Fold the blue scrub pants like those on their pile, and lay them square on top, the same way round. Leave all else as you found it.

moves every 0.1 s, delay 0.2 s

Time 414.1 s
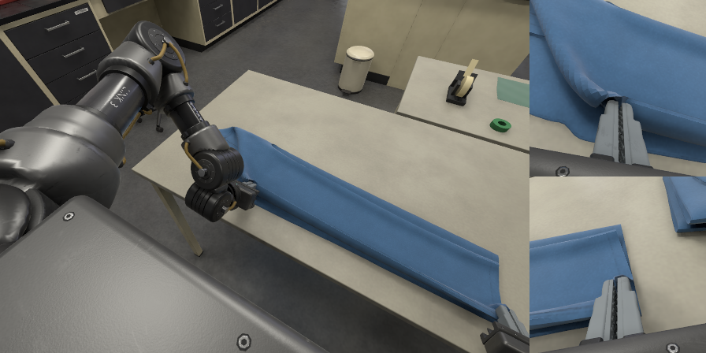C552 R626647274545548576586499449003e639596183 L490646355537565566587501450002e445561363 E530552

R500507498 L499506498504500498500e498517496
hold
hold
hold
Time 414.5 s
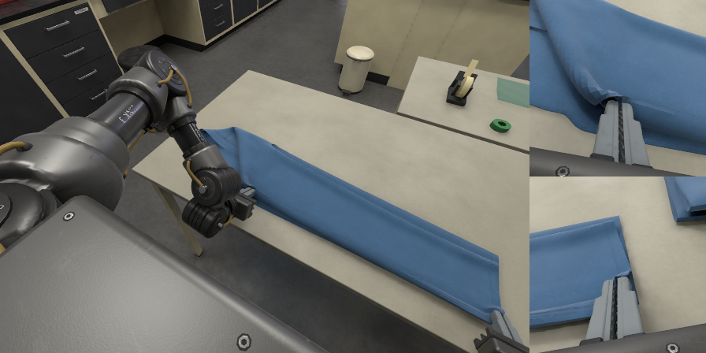C552 R625650273545547576586500449003e638598182 L490649353540559570587500450002e445569362 E530552

R500500500500500500514 L499500500500500500514
R500500499500500500525 L499501500500500500525e492506498
L499501500e490508498
R500500499499500500537 L498501500500499501535e488506498
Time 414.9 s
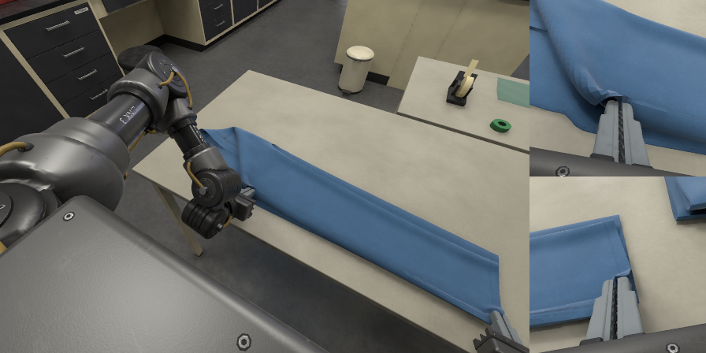C552 R625650273545547576586500449003e638598182 L490649353541558570586500450002e445570362 E530552

R499499499e498502496 Le492504498
R499500498500500500517e497503495 L499500499499500500514e491505498
R498499497500500500500e498501497 L499499499498500501500e490503500
R498498498499500501500 L499498499496500502500e490497499
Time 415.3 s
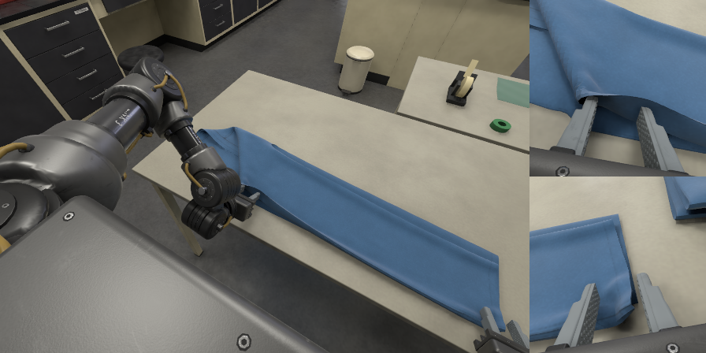C552 R625650272545547576586499449048e638598180 L489650353540559570587501450049e441572361 E530552

R498497497497500501500 L499495499493500504500
R498495496496500502500 L498492499491500505500e483477502
R497493495497500502500 L498489499491500505500e489460505
R497493495497500502500 L500489496491501504500e519445507
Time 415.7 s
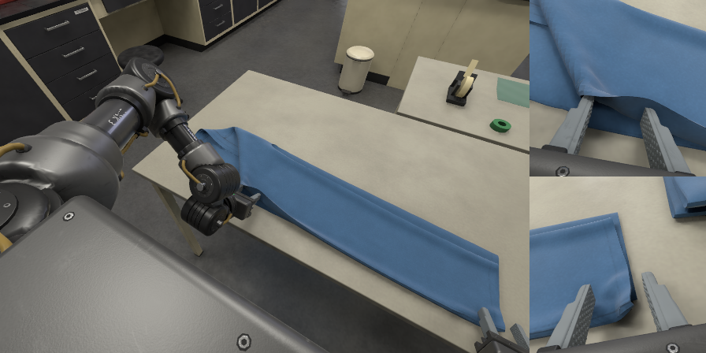C552 R625649271544550575586499449050e638596180 L489648353538565566587500450050e435568361 E530552

R498494495497500502500 L501487498492501504500e557441506
R500492496497500502500 L499484501492500505500e541455501
R501492496496500502500 L496483504491499507500e497475499
R499489499495499503500 L492485506489497506500e462486497
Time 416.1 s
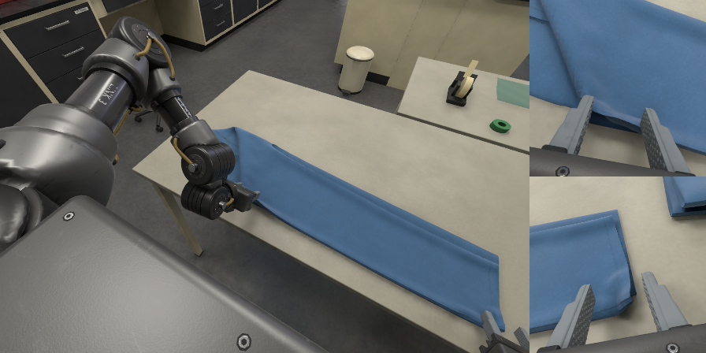C552 R624647269543554572586499449050e640594179 L489645352534574558586500449050e448549364 E530552

R498486500493500504500 L492485508489496503500e457488497
R500486502493500504500 L493486511489495502500e455491494
R502487503493500505500 L495484514490495502500e454494491
R502488504494499505500 L494486515491495501500
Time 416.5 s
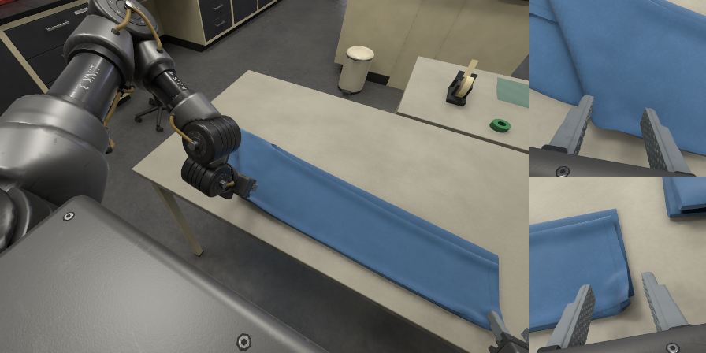C552 R624642268540561568586499449050e644585178 L487637354527584547588498453050e432543362 E530552

R502489502494500504500 L494489513493496500500
R499492501495499503500 L493491513494497500500
R500493500495500503500 L494492513494497501500
R501494500494500504500 L494491516494496501500
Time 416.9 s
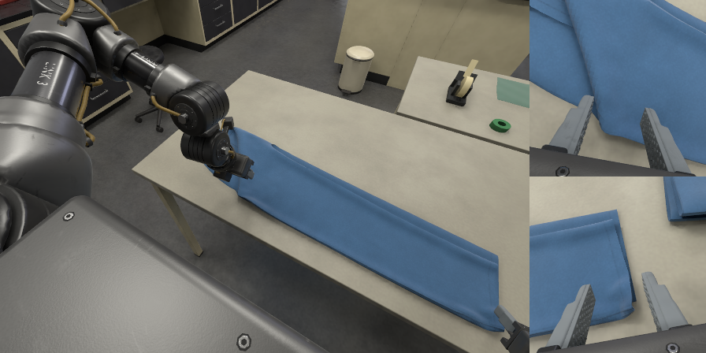C552 R625637270537568563586500450050e649567181 L484633360523589539591494459050e419541359 E530552

R506491501494500503500 L493491518493496501500
R507490502493500503500e508465539 L491491521492496501500
R506490503492501504500e504468540 L488492524491495501500
R506489505491501504500e503471539 L487493525490494501500
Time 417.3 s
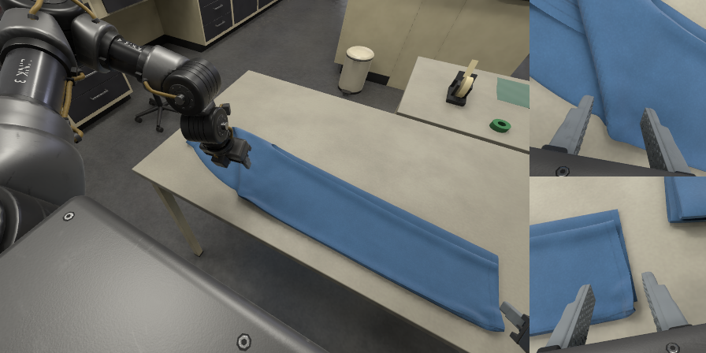C552 R625634271534573559587500450050e652555192 L481629366520593532593492464050e412538356 E530552

R506491506490501505500 L487496525490494501500
R506492506490500505500 L488498523491494501500
R505493506491500505500e500486517 L488499522492493502500
R504493507491500505500 L487499522493493502500
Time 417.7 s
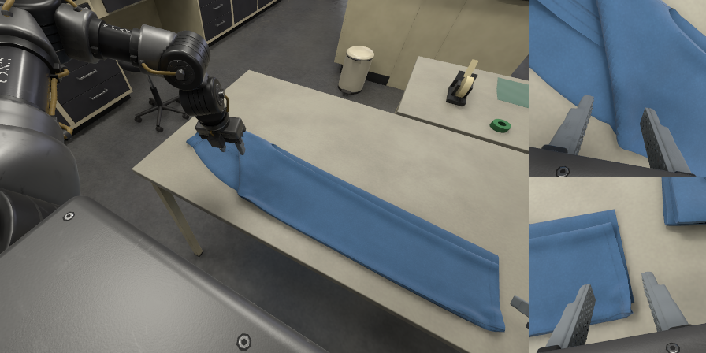C552 R628629273529581550586500450050e653544203 L476627376517596520596489473050e408537355 E530552

R504494507491500505500 L487499522493494502500
R504494508492500504500 L487500521493494503500
R504495508492500504500 L486500521493494503500
R504495508492500505500 L486499522493493502500e511497504
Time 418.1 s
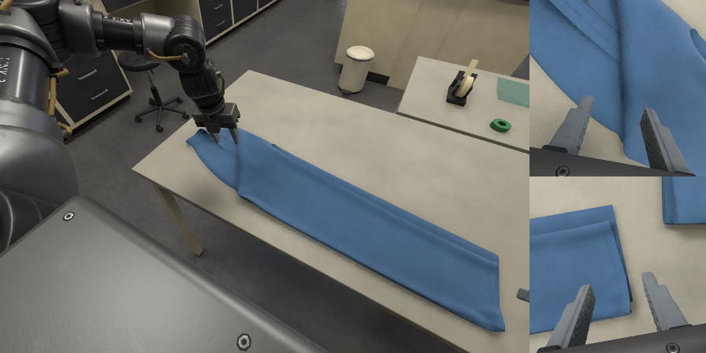C552 R630626276523589540587500450050e653540208 L471626385513599511598489483050e409537355 E530552

R505496508492500505500 L485499522493493502500e512496504
R505496508492500504500 L485499521493494502500
R505498509492500504500 L485500521493494503500
R505498508493500504500 L486501519494494503500
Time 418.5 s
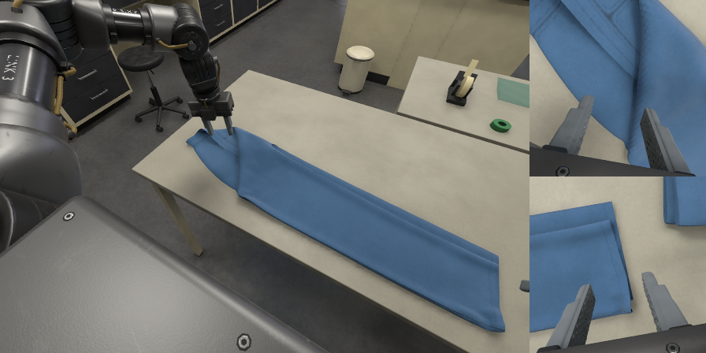C552 R631625279518594530587500450050e652536213 L465626394509600502599491493050e414536357 E530552

R503499505495500503500 L492501512
L497500504
L499499500500500500500
hold
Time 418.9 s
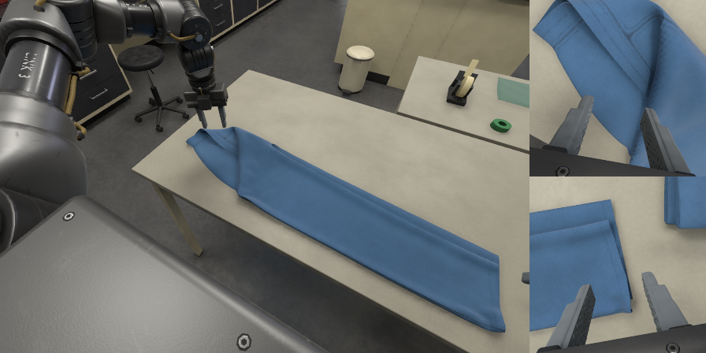C552 R633624281513597522587499450050e651534217 L461626400507600495600493500050e419536358 E530552

hold
L502505501500503501500
L504508502501506501503
L506511503501509501500
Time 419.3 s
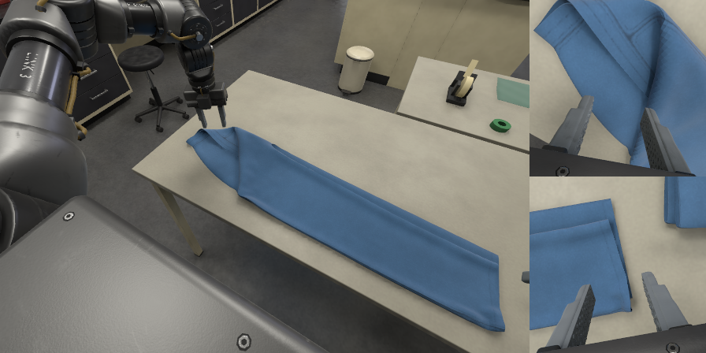C552 R633624281513597522587499450050e651534217 L461626400507600495600493499050e419537359 E530552

L507512503502510501495
L509515504502512502500
L509516504502512502494
L510516504502513502500
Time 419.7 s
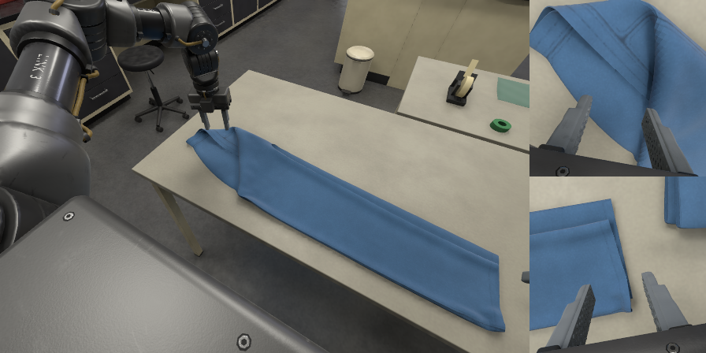C552 R633624281513597522587499450050e651534217 L463631401505600496599495487053e424539360 E530552

L508516504502512501500
L508516504502512501500e511513503
L508515504502511501500e510516503
L507513503501510502500e511514503
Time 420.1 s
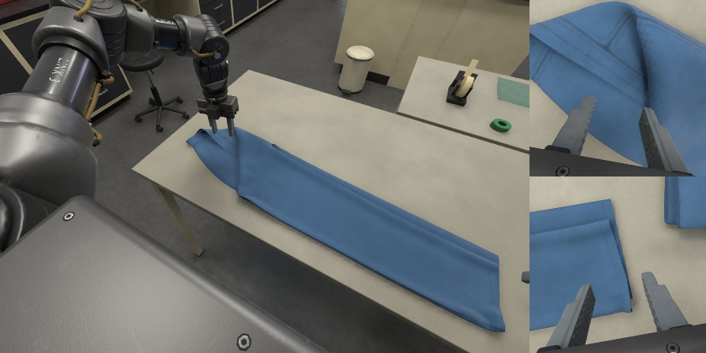C552 R633624281513597522587499450050e651534217 L467638403502600498595498470047e430542362 E530552

L506510503501508501503e510507502
L503507502
L502501501501502500495
L500499500
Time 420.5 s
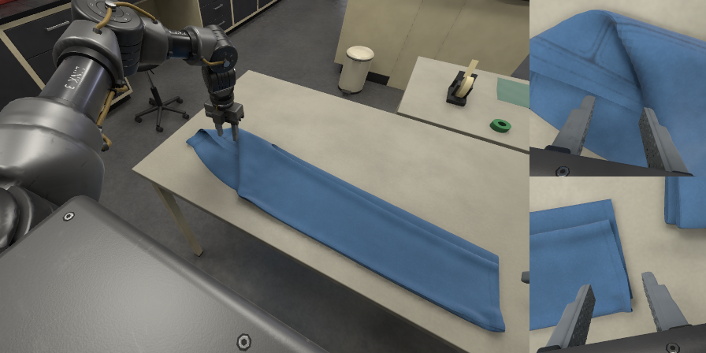C552 R633624281513597522587499450050e651534217 L469643404500600499591500458050e433546363 E530552

hold
hold
hold
hold
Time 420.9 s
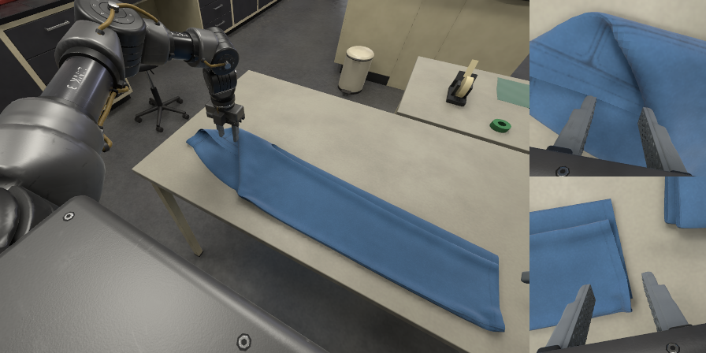C552 R633624281513597522587499450050e651534217 L469643404500600500590500457045e433546363 E530552

L499503500
L499507500
L498511500
L498512501
L497513501
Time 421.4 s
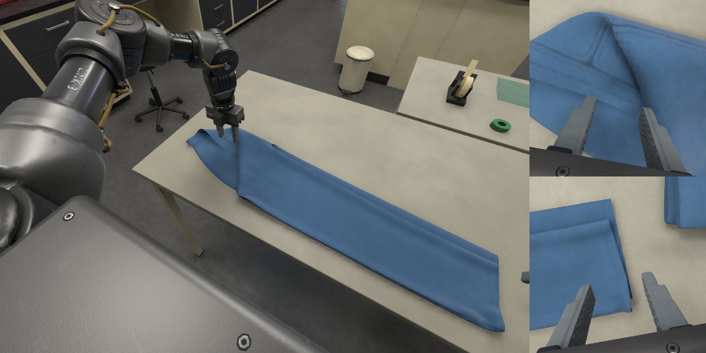C552 R633624281513597522587499450050e651534217 L469645404500600500590500457045e434548363 E530552

L497513501500501500500
L497513501
L497513501
L497511501
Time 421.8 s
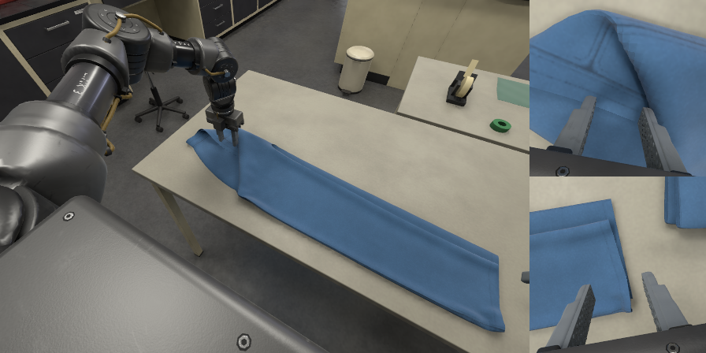C552 R633624281513597522587499450050e651534217 L468650405499600500590500456045e434551363 E530552

L498509501
hold
hold
hold
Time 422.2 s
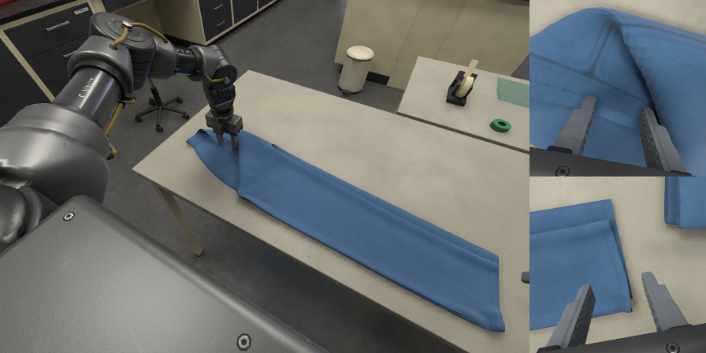C552 R633624281513597522587499450050e651534217 L467654405499600500590500456045e435553363 E530552

L499500500
hold
hold
L500500500
hold
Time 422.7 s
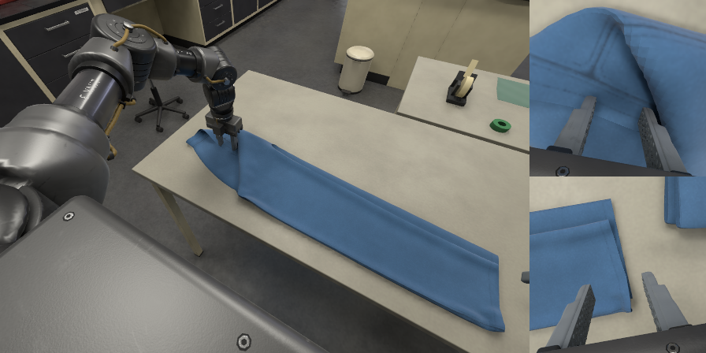C552 R633624281513597522587499450050e651534217 L467654405500600500590500456045e435553363 E530552

L500501500
hold
L500502500
L500502500
L500502500
L500502500
